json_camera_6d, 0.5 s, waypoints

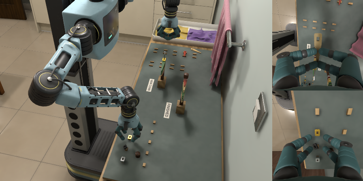R -31 193 1167, -1 75 66, 98 15 -16, 27, tips 19 -22 131, 19 22 131, -19 21 131, -19 -21 131. L 168 -270 1430, -1 75 66, 99 8 -8, 2, tips 19 10 109, 19 -9 108, -19 -6 108, -19 6 108. Base. Camera 976, 2 -75 -66
{"right": {"position": [-0.031, 0.193, 1.167], "rotation": [0.218, -0.639, 0.737, 0.976, 0.150, -0.158], "gripper": 0.027, "thumb": [0.019, -0.022, 0.131], "index": [0.019, 0.022, 0.131], "middle": [-0.019, 0.021, 0.131], "ring": [-0.019, -0.021, 0.131]}, "left": {"position": [0.168, -0.270, 1.430], "rotation": [0.113, -0.657, 0.745, 0.994, 0.082, -0.078], "gripper": 0.002, "thumb": [0.019, 0.010, 0.109], "index": [0.019, -0.009, 0.108], "middle": [-0.019, -0.006, 0.108], "ring": [-0.019, 0.006, 0.108]}, "base": [0.000, 0.000, 0.000]}

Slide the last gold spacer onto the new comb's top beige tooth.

{"right": {"position": [-0.031, 0.193, 1.166], "rotation": [0.218, -0.639, 0.738, 0.976, 0.150, -0.158], "gripper": 0.028, "thumb": [0.019, -0.022, 0.131], "index": [0.019, 0.022, 0.131], "middle": [-0.019, 0.021, 0.131], "ring": [-0.019, -0.021, 0.131]}, "left": {"position": [0.137, -0.178, 1.314], "rotation": [0.225, -0.639, 0.736, 0.974, 0.162, -0.157], "gripper": 0.000, "thumb": [0.019, 0.008, 0.108], "index": [0.019, -0.006, 0.107], "middle": [-0.019, -0.003, 0.106], "ring": [-0.019, 0.003, 0.106]}, "base": [0.000, 0.000, 0.000]}
